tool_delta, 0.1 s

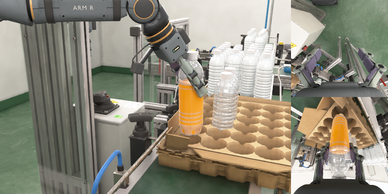R 114 194 693, 53 82 21, -36 0 93, 53. L -252 211 1251, 0 100 0, -36 0 93, 106. Camera 1194, 0 30 95, 100 0 0

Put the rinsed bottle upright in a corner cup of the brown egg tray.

R503501503500502500492 L500500500500500500500
